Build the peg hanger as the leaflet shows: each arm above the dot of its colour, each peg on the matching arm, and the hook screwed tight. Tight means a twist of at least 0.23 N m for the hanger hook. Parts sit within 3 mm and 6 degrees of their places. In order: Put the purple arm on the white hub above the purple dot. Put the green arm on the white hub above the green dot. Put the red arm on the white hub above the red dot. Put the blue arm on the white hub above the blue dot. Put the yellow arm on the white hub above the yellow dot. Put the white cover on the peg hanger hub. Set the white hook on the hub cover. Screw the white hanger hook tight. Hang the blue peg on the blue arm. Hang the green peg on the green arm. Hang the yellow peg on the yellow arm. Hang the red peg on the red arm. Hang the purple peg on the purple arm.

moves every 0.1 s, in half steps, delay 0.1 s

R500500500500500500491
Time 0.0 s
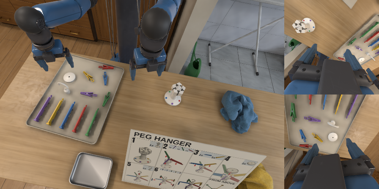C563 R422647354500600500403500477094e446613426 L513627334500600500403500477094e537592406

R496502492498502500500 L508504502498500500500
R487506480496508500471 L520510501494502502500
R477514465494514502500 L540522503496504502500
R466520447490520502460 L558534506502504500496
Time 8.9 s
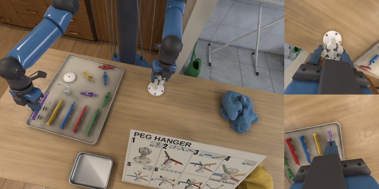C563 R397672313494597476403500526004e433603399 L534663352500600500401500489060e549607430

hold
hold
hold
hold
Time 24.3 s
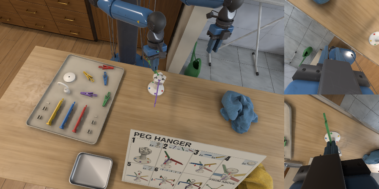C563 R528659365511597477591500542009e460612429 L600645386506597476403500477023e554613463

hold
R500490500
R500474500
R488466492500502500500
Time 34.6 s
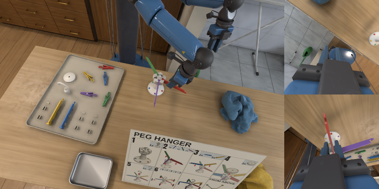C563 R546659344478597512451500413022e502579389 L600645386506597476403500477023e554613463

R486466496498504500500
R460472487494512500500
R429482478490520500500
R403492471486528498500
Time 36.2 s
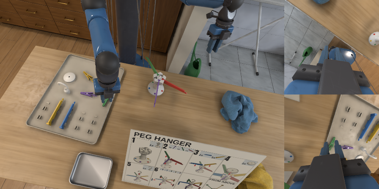C563 R467662320489599488402487483022e456607405 L600645386506597476403500477023e554613463

R387522466486534490500
R387522466486534490500
R395520467486532490500
R407516469488530492500
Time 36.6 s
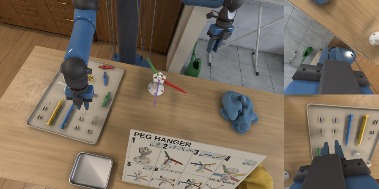C563 R442667312492598481401494510022e448607403 L600645386506597476403500477023e554613463

R425512476492524494500
R447508484494516494500
R470504489496508496500
R488500496498504500500
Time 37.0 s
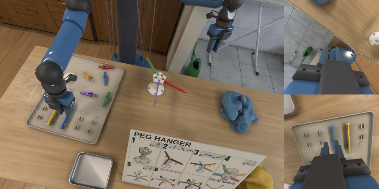C563 R428669308494597476404500526022e444605400 L600645386506597476403500477023e554613463

hold
R502500500
hold
hold
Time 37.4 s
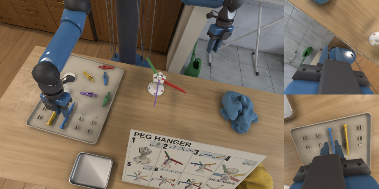C563 R427669307493597476404500527022e444605400 L600645386506597476403500477023e554613463

R498512494
R498526490
R498534488
R498536492500498500500
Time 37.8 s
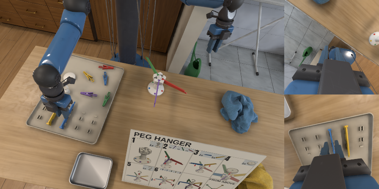C563 R427673306493597476404500527022e443604397 L600645386506597476403500477023e554613463

R498532496
R500524500
R500514502
hold
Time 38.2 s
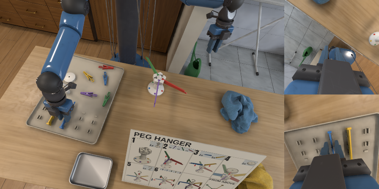C563 R426680305493597476404500526022e443603395 L600645386506597476403500477023e554613463

hold
R500498500500500500478
hold
hold
hold
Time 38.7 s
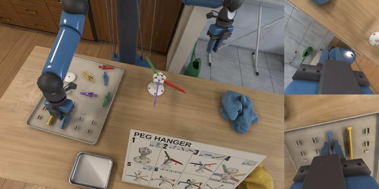C563 R426680305493597476404500526011e443603395 L600645386506597476403500477023e554613463

hold
hold
R500498500
R500484500
R500470502
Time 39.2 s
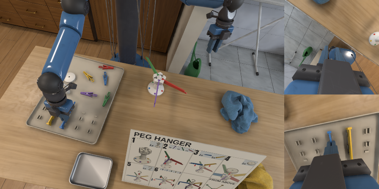C563 R426679305493597476404500526004e443603396 L600645386506597476403500477023e554613463

R502464502
R502466500
R500478498
hold
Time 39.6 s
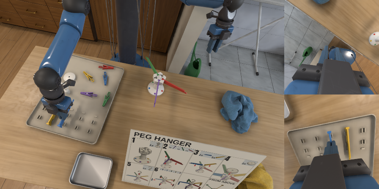C563 R427672305493597476404500526004e443604397 L600645386506597476403500477023e554613463

hold
hold
R512496506502492500500
R529490515504482500500
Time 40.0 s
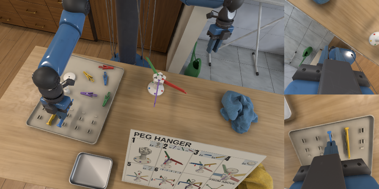C563 R426672305493597476404500526004e443604397 L600645386506597476403500477023e554613463

R549486526504472502500
R567482534506460504500
R585476541508446504500
R600474549510438502500
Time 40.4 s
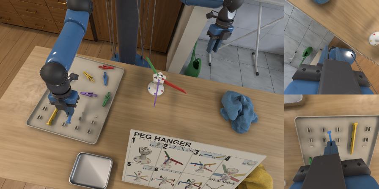C563 R439668311497598479400497500004e448607404 L600645386506597476403500477023e554613463

R606472555510434500500
R608470554508432498500
R610470554508432498500
R610468552506432498500
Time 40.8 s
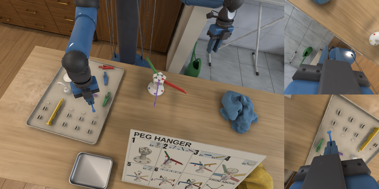C563 R459663321505599484410498457004e452609410 L600645386506597476403500477023e554613463

R610468552504430496500
R612468554502430494500
R610468554502432492500
R610468554500432492500
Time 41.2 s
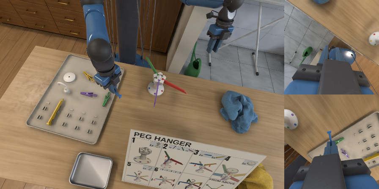C563 R486655335514599493449501414004e457610415 L600645386506597476403500477023e554613463

R610470552498432490500
R604476551498436490500
R589486543498446490500
R573496534498458492500
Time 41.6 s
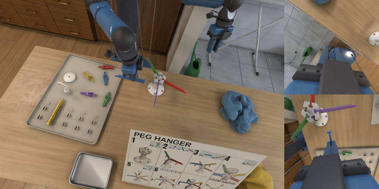C563 R509649346522598500495501400004e462610415 L600645386506597476403500477023e554613463

R553508520498476494500
R534516509500490496500
R518512503
R506504502500500500500
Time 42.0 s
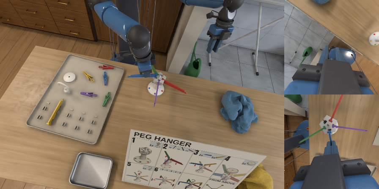C563 R519651350525597503511500401004e463610415 L600645386506597476403500477023e554613463

hold
hold
R498502500
R498508500
R500512500
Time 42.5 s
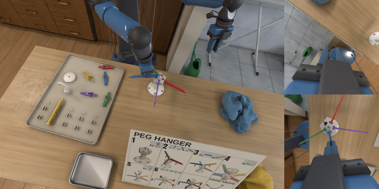C563 R519652350525597503511500401004e464610415 L600645386506597476403500477023e554613463

R500514500
hold
hold
hold
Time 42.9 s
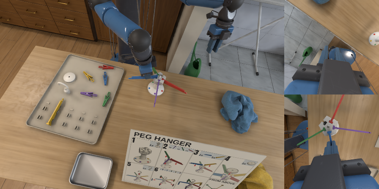C563 R519654350525597503511500401004e463610415 L600645386506597476403500477023e554613463

hold
R500512500
R500522500
R500524502
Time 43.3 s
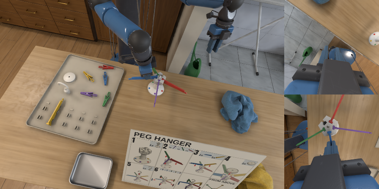C563 R519657350525597503511500401004e463610416 L600645386506597476403500477023e554613463

R500520500
R500512500
hold
hold
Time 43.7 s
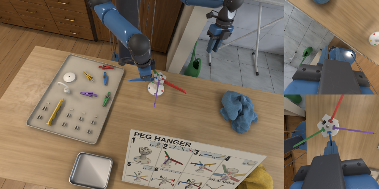C563 R520659350526597502511500401004e463610416 L600645386506597476403500477023e554613463

hold
R500504500500500502518
L500500500
hold
R500502500
hold
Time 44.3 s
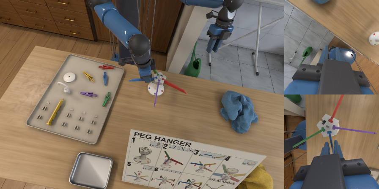C563 R520660350525597502511500401022e463610416 L600645386506597476403500477023e554613463

hold
R500488502
R500472500
R486466494500508502500
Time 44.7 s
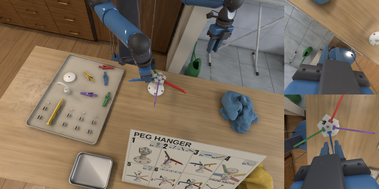C563 R520657350525597502511500401022e463610416 L600645386506597476403500477023e554613463

R464472487502520504500
R435484478504532506500
R409496467504546506500
R393502462504556508500
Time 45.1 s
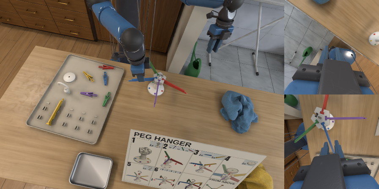C563 R506653345521598499487502401022e460611416 L600645386506597476403500477023e554613463

R385506460504560510500
R385510458502560508500
R385518458500562508500
R385522458498562508500
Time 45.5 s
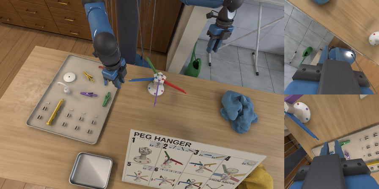C563 R481655336514599493444502417022e455611417 L600645386506597476403500477023e554613463

R385524458498560506500
R385524458498560504500
R383522458496560502500
R383522458494560502500
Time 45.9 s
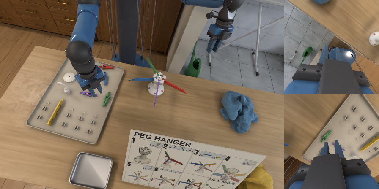C563 R456660327507599487413499451022e450610414 L600645386506597476403500477023e554613463

R383526458494562502500
R385526458492560502500
R385524460490560500500
R395520461490556500500
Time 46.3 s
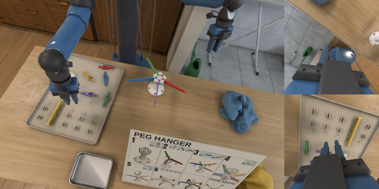C563 R430666318499598480400498495022e445608408 L600645386506597476403500477023e554613463

R409516467492548500500
R429512474492536500500
R449508482494526500500
R472504489496516500500
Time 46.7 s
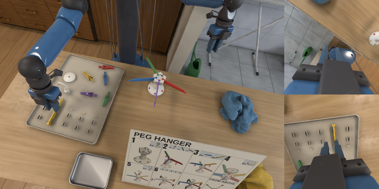C563 R414669312494597477403499524022e440606402 L600645386506597476403500477023e554613463

R490500494498506500500
R498500500
hold
hold
R500514494
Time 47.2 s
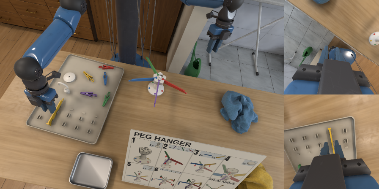C563 R412669311493597476404499526022e439606402 L600645386506597476403500477023e554613463

R498526488
R498534488
R500536492
R500532496
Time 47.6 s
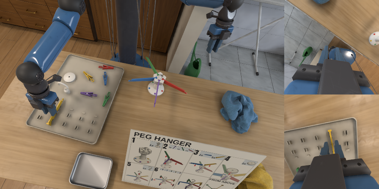C563 R412675309493597476404499526022e438604398 L600645386506597476403500477023e554613463

R500524498
R500514500
hold
hold
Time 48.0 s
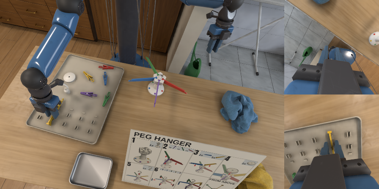C563 R412680309493597476404499526022e438603397 L600645386506597476403500477023e554613463

R500498502500500500478
hold
hold
R500500500
hold
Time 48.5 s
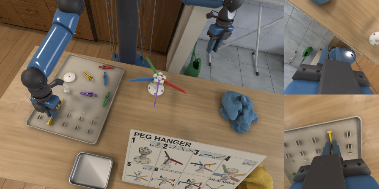C563 R412680309493597476404499526004e438603397 L600645386506597476403500477023e554613463

hold
R500498500
R500484500
R500470500
R500464500
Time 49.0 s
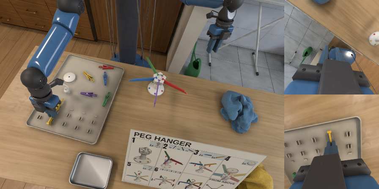C563 R412677309493597476404499526004e438604398 L600645386506597476403500477023e554613463

R500466500
R500478500
hold
hold
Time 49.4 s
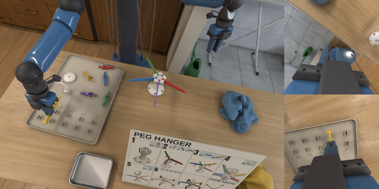C563 R412672309493597476404499526004e439604399 L600645386506597476403500477023e554613463

hold
R516494505500502500500
R537488515500504500500
R563482528500508500500
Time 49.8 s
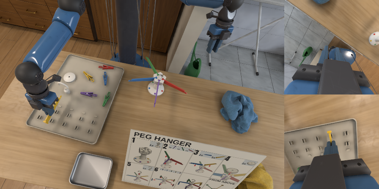C563 R414671310493597476404499527004e441606401 L600645386506597476403500477023e554613463

R583474535500510500500
R599468541502512500500
R607464542502512498500
R610464544500512498500
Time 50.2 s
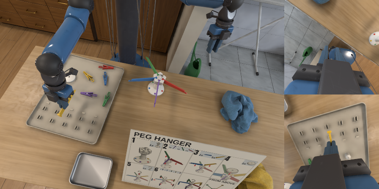C563 R433665317490597477406499535004e448610412 L600645386506597476403500477023e554613463

R610466546500514498500
R612468546502514498500
R614468544502514500500
R614468544502514500500
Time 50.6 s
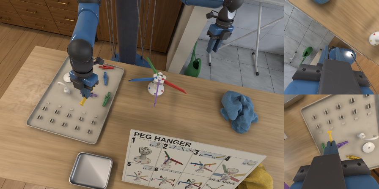C563 R454658326489597478410500543004e452611418 L600645386506597476403500477023e554613463

R611468542502512498500
R612470544500512498500
R612474546500514498500
R614480546502514500500
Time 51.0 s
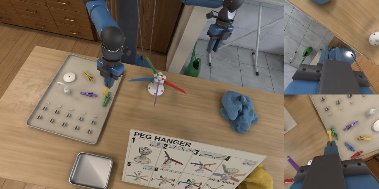C563 R479651336487597479414500552004e457612421 L600645386506597476403500477023e554613463

R616482544502514500500
R616484544500514500500
R618484546500514498500
R618482548500514498500
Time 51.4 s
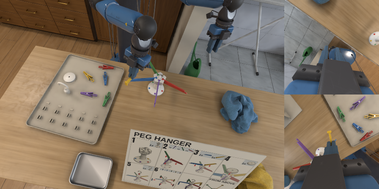C563 R507647347484597481421499562004e468610418 L600645386506597476403500477023e554613463

R618482546500514500500
R616488546500514500500
R614496544500512498500
R599514539502510498500
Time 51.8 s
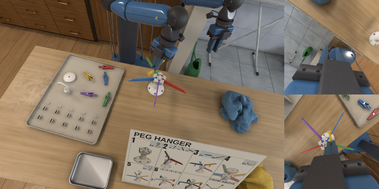C563 R529644356482597482428500569004e478606415 L600645386506597476403500477023e554613463

R577532529502510498500
R538536511500506498500
R504530494
R492518490
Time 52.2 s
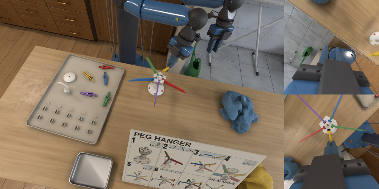C563 R545650362481597483433500574004e488602414 L600645386506597476403500477023e554613463

R496506496500500500500
hold
hold
hold
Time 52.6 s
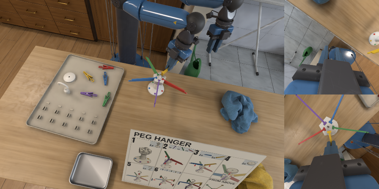C563 R544652361481597483433500574004e488602414 L600645386506597476403500477023e554613463

hold
R500502498
R500504496
R500510498
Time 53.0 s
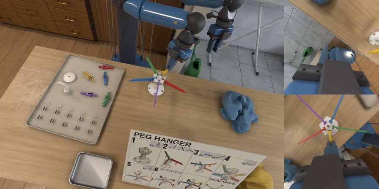C563 R544652361481597483433500574004e488602413 L600645386506597476403500477023e554613463

R500512500
R500508500
hold
R500500500
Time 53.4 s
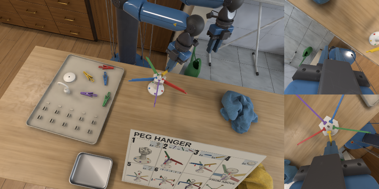C563 R544654361481597483433500574004e488602413 L600645386506597476403500477023e554613463

hold
R500502500
R500510500
R500520500
R500522500
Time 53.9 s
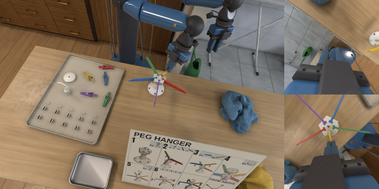C563 R544656361481597483433500574004e488602413 L600645386506597476403500477023e554613463

R500520500
hold
R500502500
hold
